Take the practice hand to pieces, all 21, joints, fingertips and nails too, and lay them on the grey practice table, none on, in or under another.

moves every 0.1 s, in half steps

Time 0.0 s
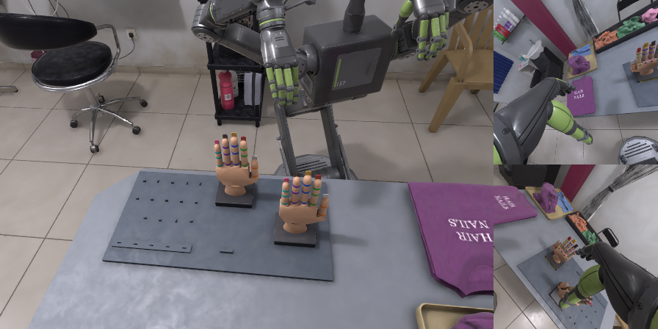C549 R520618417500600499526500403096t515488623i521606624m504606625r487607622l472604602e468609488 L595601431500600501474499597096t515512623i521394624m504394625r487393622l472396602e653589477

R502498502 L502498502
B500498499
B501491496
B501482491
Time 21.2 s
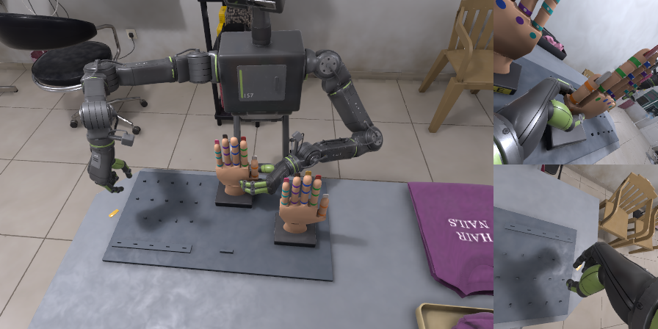C549 R406676392521594528453535419015t515525624i515568625m507543574r490540566l479539559e381639468 L492693404402514511511500599022t516471624i525434625m507434625r490458556l478459551e604709459

R591432521485480506500
R591432521485480506500
R591432521487482505500
R591432521487482505500
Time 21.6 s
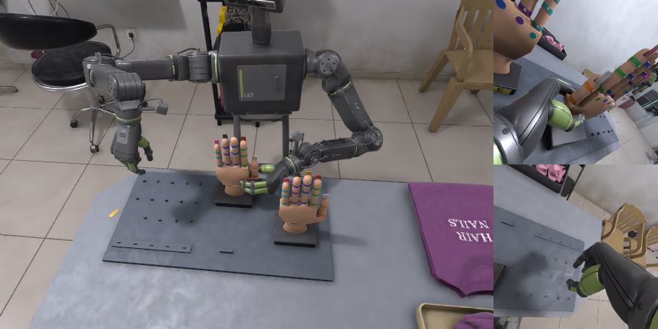C549 R425661396513597520464523410015t515525624i515568625m507543574r490540566l479539559e383633466 L492693404402514511511500599022t516471624i525434625m507434625r490458556l478459551e604709459

R591432521485480506500
R589434522485480506500
R592432523485482506500e531450476
R592436523485482506500
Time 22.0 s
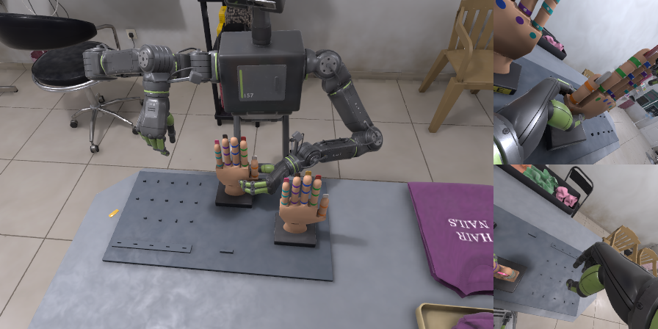C549 R444647399505599510476511403015t515525624i515568625m507543574r490540566l479539559e388624461 L492693404402514511511500599022t516471624i525434625m507434625r490458556l478459551e604709459

R593442522485482506500
R600456521489484505500
R604470522491488504500
R604486520493492503500e560452467
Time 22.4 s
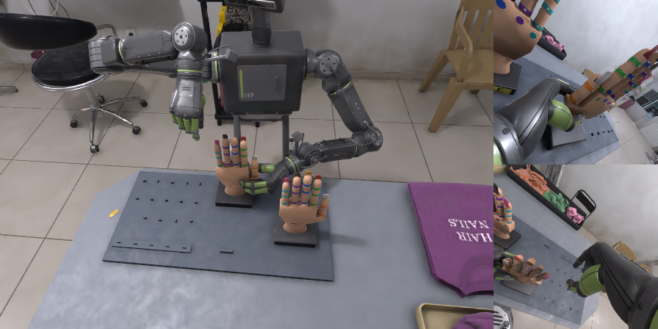C549 R466639403501600502487502401015t515525624i515568625m507543574r490540566l479539559e399614453 L492693404402514511511500599022t516471624i525434625m507434625r490458556l478459551e604709459

R595500519494494502500
R573508515
R550508512
R525504507
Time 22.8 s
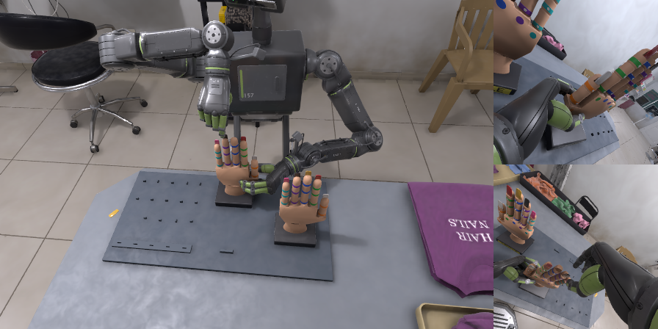C549 R480641405500600500488500401015t515525624i515568625m507543574r490540566l479539559e410607447 L492693404402514511511500599022t516471624i525434625m507434625r490458556l478459551e604709459

hold
hold
hold
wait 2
R498498501
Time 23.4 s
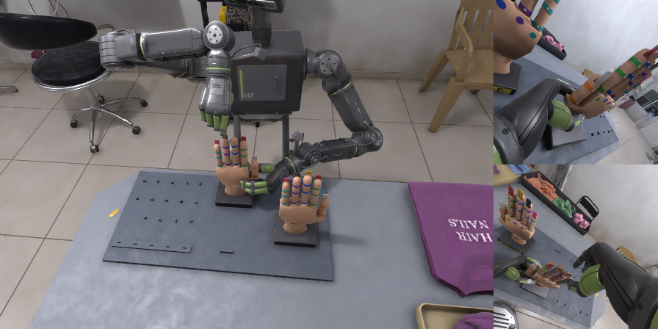C549 R480641405500600501488500401015t515525624i515568625m507543574r490540566l479539559e410607447 L492693404402514511511500599022t516471624i525434625m507434625r490458556l478459551e604709459

hold
hold
hold
R499510503t500504500i500495500
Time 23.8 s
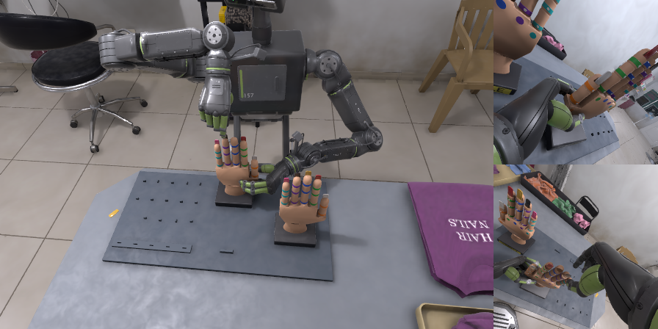C549 R480641405500600500488500401015t515526624i515568625m507543574r490540566l479539559e410607447 L492693404402514511511500599022t516471624i525434625m507434625r490458556l478459551e604709459

R499522503
R499524503t500504500i500495500
R499516503t500504500i500494500
Ri501495500
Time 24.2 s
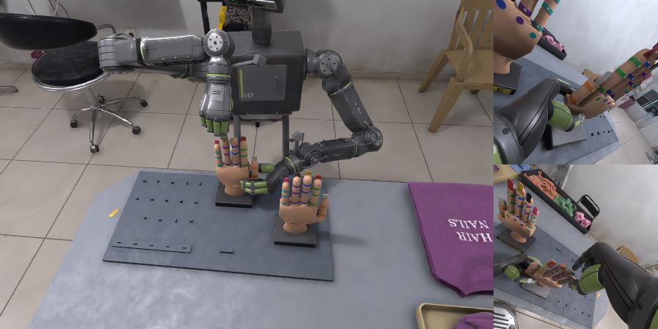C549 R480646405500600500488500401006t515531624i515561626m507543574r490540566l479539559e409609446 L492693404402514511511500599022t516471624i525434625m507434625r490458556l478459551e604709459

R501500502t500503500i501494500
Rt500504500i501494500
Rt500504500i500494500
Rt500504500i501494499
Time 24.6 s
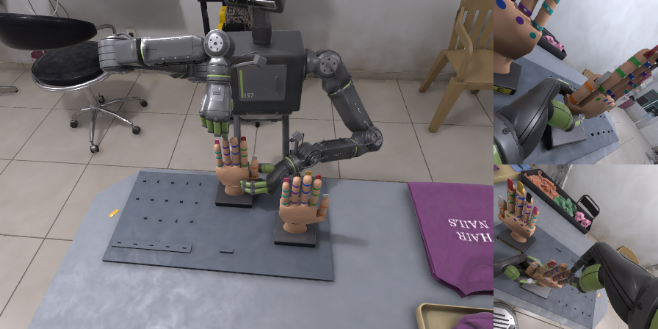C549 R480646405500600500488500401000t515535624i516554626m507543574r490540566l479539559e409609446 L492693404402514511511500599022t516471624i525434625m507434625r490458556l478459551e604709459

Rt500504500
Rt500504500i500499500
hold
Rt500503499i500496499
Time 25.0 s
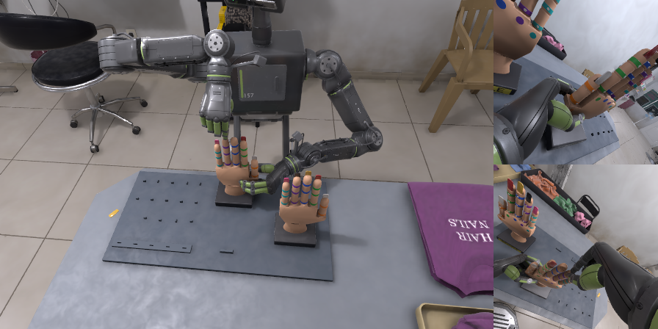C549 R480646405500600501488500401000t515538625i516553626m507543574r490540566l479539559e409609446 L492693404402514511511500599022t516471624i525434625m507434625r490458556l478459551e604709459

Rt501506497i502490496m500500498r500501498l500500498
Rt501509497i502487495m500500497r500500497
Rt501510496i502489495m500500497r500500497l501500497
Ri502490496m500500497r500500497
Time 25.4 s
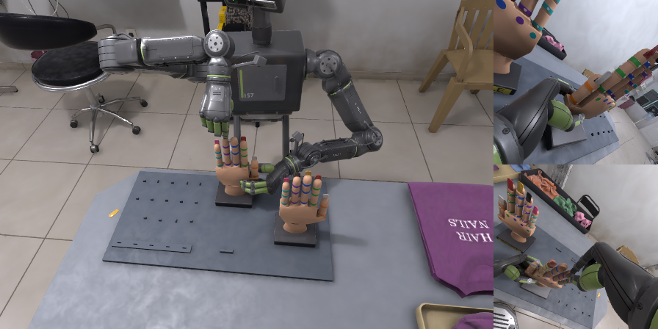C549 R480646405500600501488501401000t515538624i517551625m507543571r490540563l479539557e409609446 L492693404402514511511500599022t516471624i525434625m507434625r490458556l478459551e604709460

Rm500500497r500500497l501500498
R499492503m500500497r500500497l500500498
R499488503m500500497r500500497l500500498
R501482502
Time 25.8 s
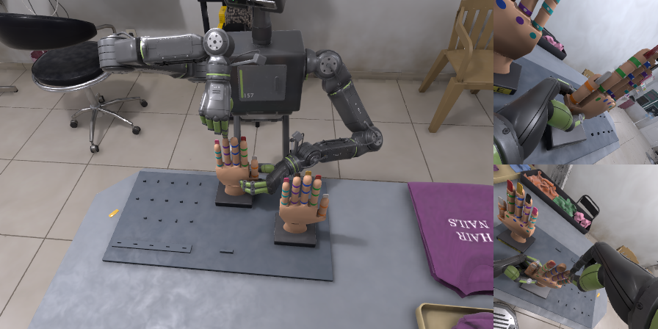C549 R480644405500600500488500401000t516539623i517551625m507543567r491540559l479539554e409609446 L492693404402514511511500599022t516471624i525434625m507434625r490458556l478459551e604709460

R501478502t500509497m500500497r500501497l500501498
R501472502
R501472502
R502482504m500501498r499501499l500501499
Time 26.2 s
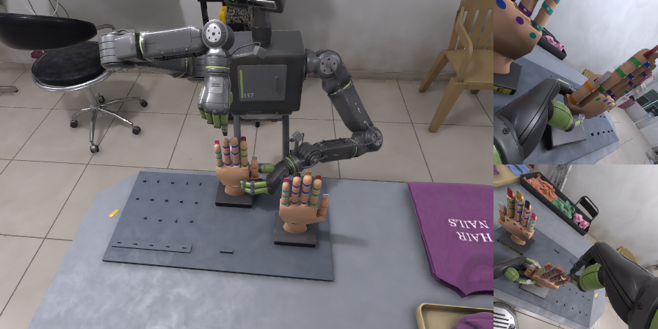C549 R480639405500600500488500401000t515539623i517551625m507543564r491541557l479540552e410607447 L492693404402514511511500599022t516471624i525434625m507434625r490458556l478459551e604709460

hold
R499498503
Rt501509498m500501500r500502499l500501499
R496498502
R481496501502502499500
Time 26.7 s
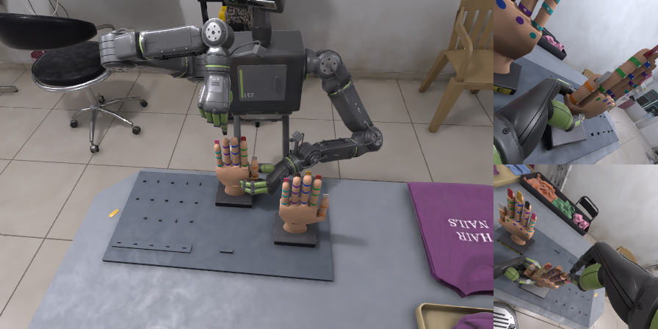C549 R480639405500600501488500401000t515539624i517551625m507545563r490543556l478542551e410607447 L492693404402514511511500599022t516471624i525434625m507434625r490458556l478459551e604709459

R460494502504506498500
R431492500508510499500
R409492499512514497500e449522534
R398500499514518496500e443528541
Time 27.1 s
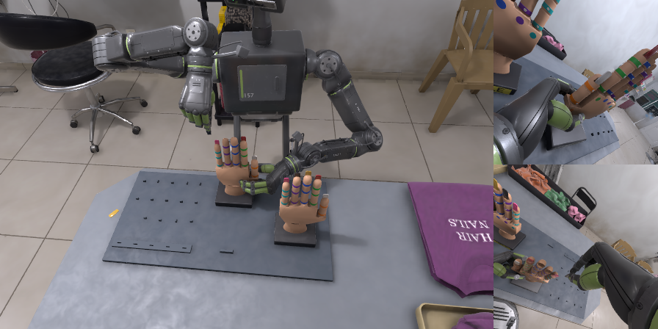C549 R466638405502600506482507402000t515539624i517551625m507545563r490543556l478542551e402611452 L492693404402514511511500599022t516471624i525434625m507434625r490458556l478459551e604709459

R394510501514518496500e445536540
R395524498516518496500e446544537
R400536498515518494500t502509497
R404550499513518495500
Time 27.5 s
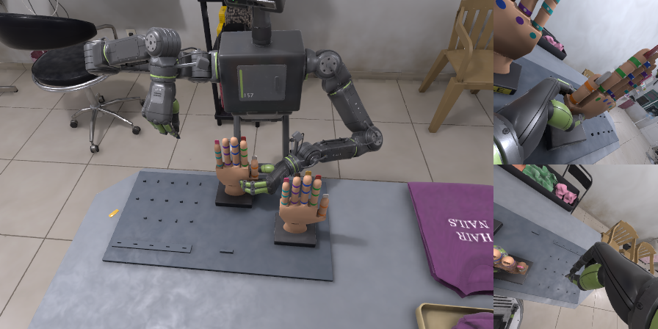C549 R444643405508598517469518407000t515539624i517551625m507545563r490543556l478542551e390620460 L492693404402514511511500599022t516471624i525434625m507434625r490458556l478459551e604709460

R411560500513516495500
R414564501513516495500
R416566500513516495500
R418568500513518495500
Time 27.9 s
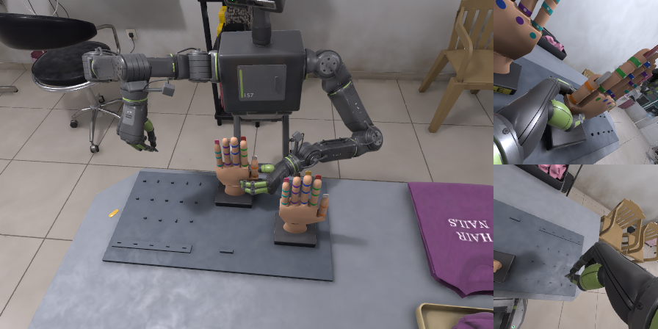C549 R425657405515596525459529413000t515539624i517551625m507545563r490543556l478542551e382631468 L492693404402515511511500599022t516471624i525434625m507434625r490458556l478459551e604709460

R418568500512518493500
R418568500512516493500
R417568498512516493500
R416568500513516495500
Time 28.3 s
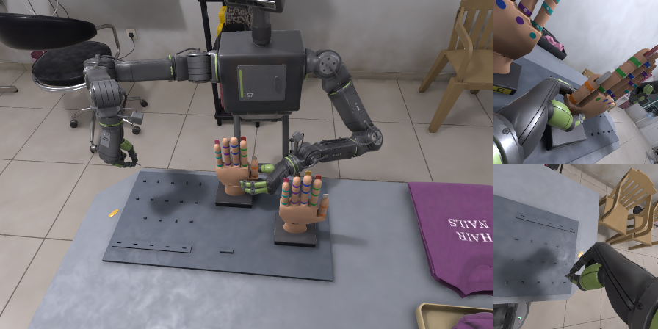C549 R407673405524592532451540422000t515539624i517551625m507545563r490543556l478542551e378640475 L492693404402515511511500599022t516471624i525434625m507434625r490458556l478459551e604709460

R418568500513516495500e492520518
R419568499511516495500e495516513
R422572500510516494500e497514508
R435582501508514494500
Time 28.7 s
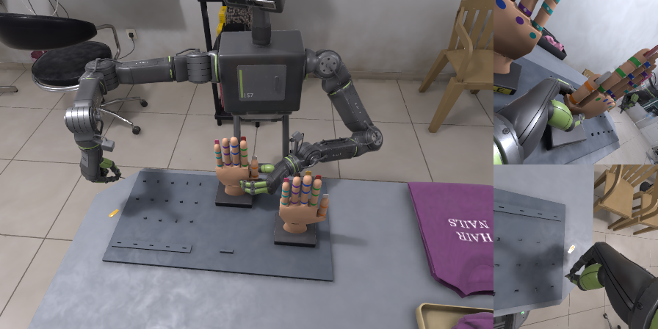C549 R389688405532587537445549433000t515539624i517551625m507545563r490543556l478542551e377644478 L492693404402515511511500599022t516471624i525434625m507434625r490458556l478459551e604709459

R452588500507510497500
R475582502
R494570500
R501550502
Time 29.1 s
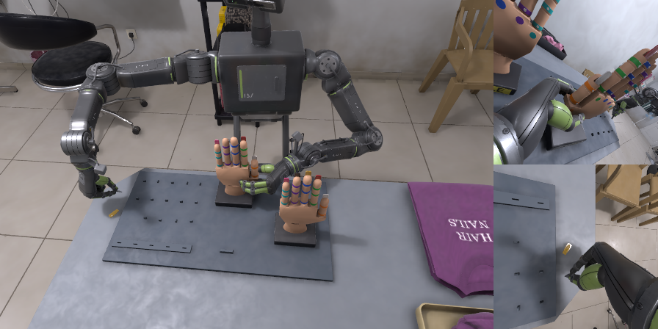C549 R382706405536585539443553438000t515539624i517551625m507545563r490543556l478542551e377647477 L492693404402515511511500599022t516471624i525434625m507434625r490458556l478459551e604709459

R503530503
R503512501
hold
hold
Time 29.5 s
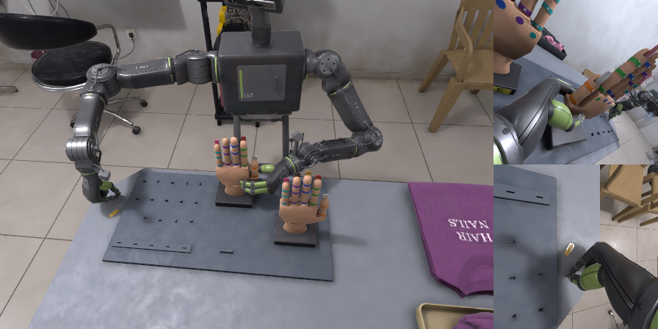C549 R382711405535585539442552437000t515539624i517551625m507545563r490543556l478542551e377648477 L492693404402515511511500599022t516471624i525434625m507434625r490458556l478459551e604709459

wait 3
R503496503
hold
R503496501
hold
hold
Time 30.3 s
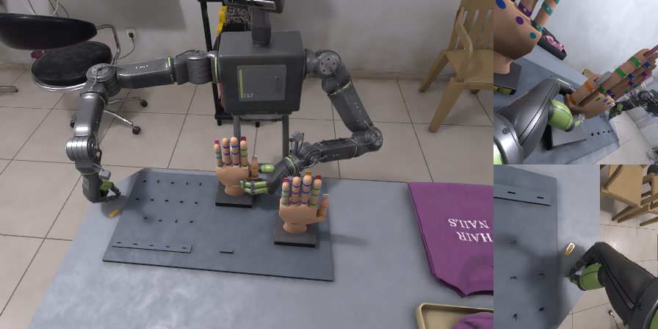C549 R383710405535585539442552437000t515539624i517551625m507545563r490543556l478542551e377648477 L492693404402515511511500599022t516471624i525434625m507434625r490458556l478459551e604709459

R503498501t502507498i501492497
R503500501t501502499i500497499
Rt500499500i500501500
R500498500t500497500i500503500
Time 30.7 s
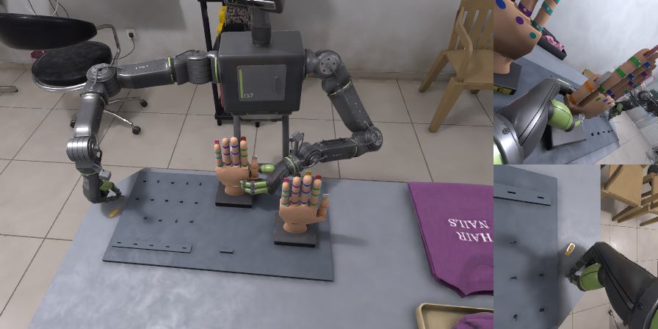C549 R383711404535585539442552437000t515538624i517553625m507545563r490543556l478542551e377648477 L492693404402515511511500599022t516471624i525434625m507434625r490458556l478459551e604709459

R492490492t500495500i500505500
R488476486t500485500i498517500m500500502r500498504l501498502
R489448485t500489500i498514500m500499507r500499503l500499503
R500422489498498501500m500499505r500498507l501498506
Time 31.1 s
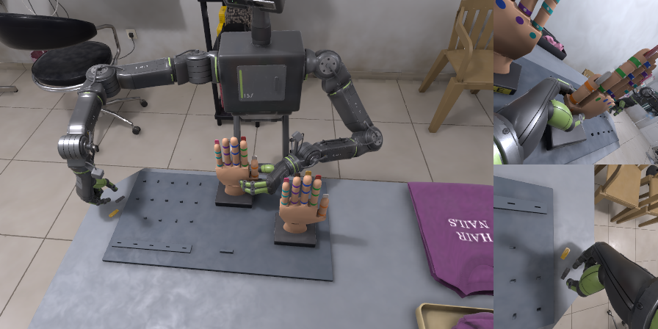C549 R380703401535585538442552437015t515526624i515567625m507544568r490542559l478541553e377647475 L491693404402515511511500599022t516471624i525434625m507434625r490458556l478459551e604709459

R531412496493492503500t500499500m500498505r500500504l500499504
R561414501489486505500m500499504r500500504
R578422506486484508500m500499504r500500502l500500502e499480509
R587428507486482508500r500500502l501499502
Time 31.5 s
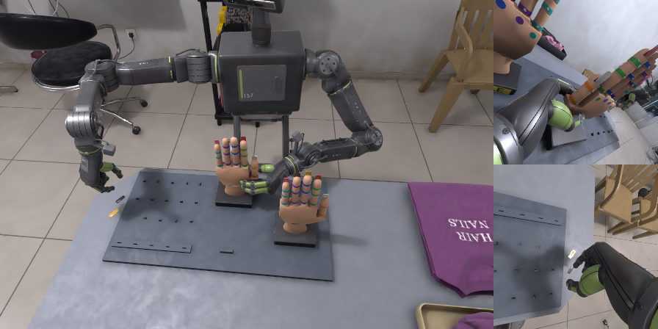C549 R393686401528590534447544427015t515525624i515568625m507543572r490541564l478539558e377643476 L492693404402514511511500599022t516471624i525434625m507434625r490458556l478459551e604709459

R592430507485482506500m500501502l500500502
R590434508485482506500r500499501
R590432508485480506500r500499501l500500501
R590432508485480506500
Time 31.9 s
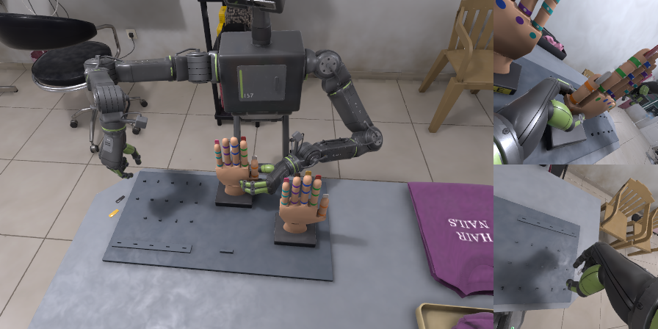C549 R412672402518595527456532416016t515525624i515568625m507543574r490540566l478539559e378639475 L492693404402515511511500599022t516471624i525434625m507434625r490458556l478459551e604710459

R592432507485480506500
R593434509485482506500e517460473
R590434508485482506500
R590434508485482506500
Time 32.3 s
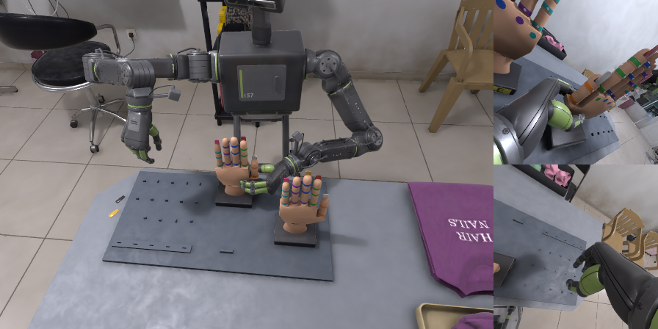C549 R431658403510598517467520408016t515525624i515568625m507544574r490540566l478539560e382631469 L492693404402515511511500599022t516471624i525434625m507434625r490458556l478459551e604709459

R590432508485480506500
R590434508485480506500
R593438509485482506500
R594444508485484506500e548444465 Lm498517493r499499500
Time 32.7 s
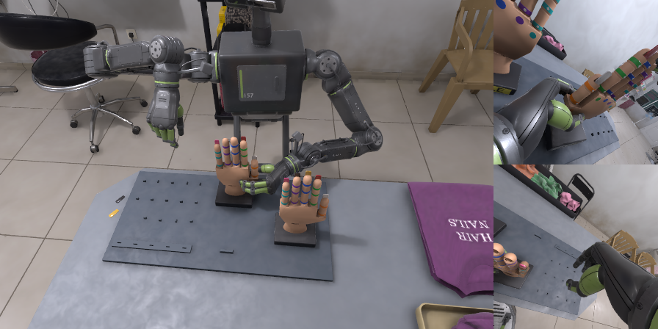C549 R450645404503600507480508402016t515525624i515568625m507544574r490540566l478539560e390621460 L492693404402514511511500599022t516471624i525434625m507434625r490458556l478459551e604709459

R600452506487486505500e555442464
R604466507491488504500e561448460
R606482506493490503500e569454456
R606494504494494500500e573460457
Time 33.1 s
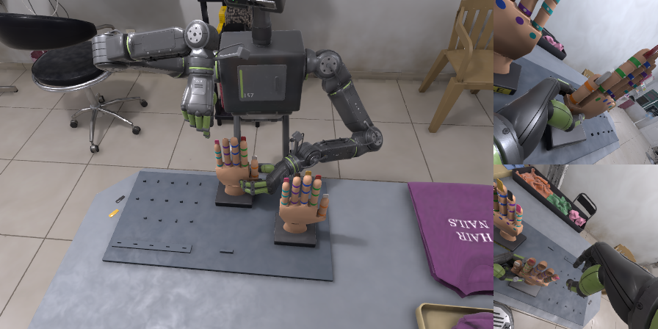C549 R472639404500600501488501401016t515525624i515568625m507544574r490540566l478539560e403610452 L492693404402514511511500599022t516471624i525434625m506434625r489457556l478459551e604709459

R603506503497496499500e576468458
R595514504
R572514502
R548508502
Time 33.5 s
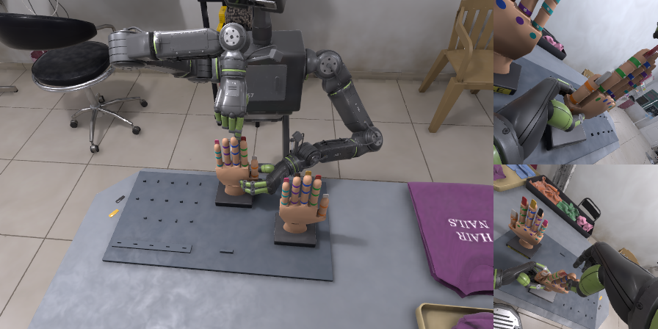C549 R491642404500600500489500401016t515525624i515568625m507544574r490540566l478539560e418604443 L492693404402514511511500599022t516471624i525434625m506434625r489457556l478459551e604710459

R523504503
R506500504
hold
hold
